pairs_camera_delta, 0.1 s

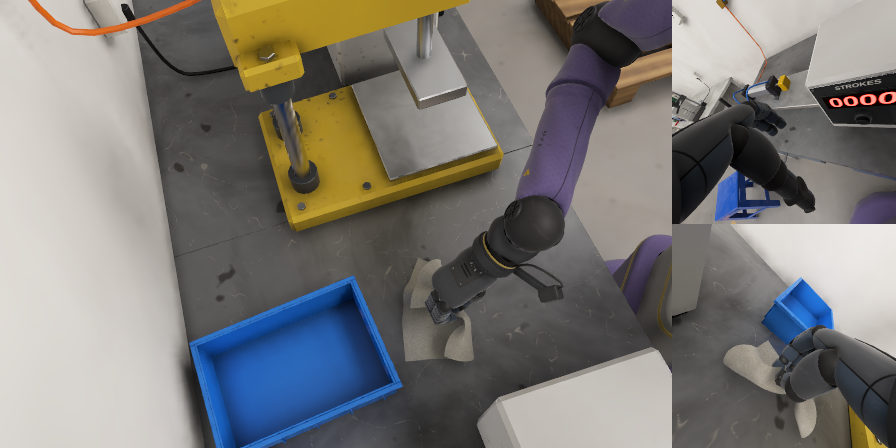R 179 127 818, 10 45 89, -93 35 -7, 0, tips 17 40 102, 26 50 106, 7 50 106. L 527 222 547, 14 39 91, 47 -84 28, 83, tips 17 11 104, 26 -92 107, 7 -92 107. Camera 868, -11 -45 -89

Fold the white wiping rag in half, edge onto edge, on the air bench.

R: position x=+25 y=-9 z=+4 rotation rx=+0.0 ry=-0.2 rz=-0.5 thumb thumb_x=+4 thumb_y=+26 thumb_z=-17 index index_x=+0 index_y=-25 index_z=-16 middle middle_x=+0 middle_y=-14 middle_z=-7 | L: position x=+0 y=+0 z=+0
